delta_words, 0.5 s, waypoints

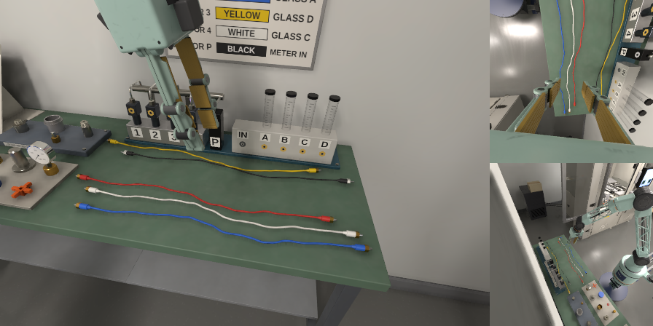R -75 248 423, 24 97 6, 30 -13 95, 59. Base. Camera 508, 2 61 79, 100 -3 0

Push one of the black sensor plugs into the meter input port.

R right 112 down 12 away 19 tipaway 9 cw 32 tipleft 1 close 33
